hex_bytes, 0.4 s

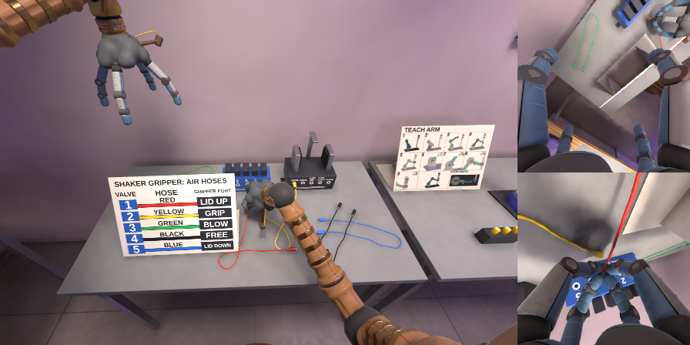R -30 719 599, -35 72 59, -60 -66 45, 7, tips 0 -17 177, 16 5 177, 1 10 174, -12 -2 174. L -361 305 633, 0 100 0, 100 0 4, 195, tips 0 110 179, 110 0 179, 0 -110 179, -110 0 179. Base. Camera 782, 0 70 72, 100 0 0

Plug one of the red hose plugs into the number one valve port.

8448ED8AD6A88D08BFFFF80081C7EF7C47FF7DC80B7C37DF8388077E2800800800800800800000800800800800800800800800800800800800800800800
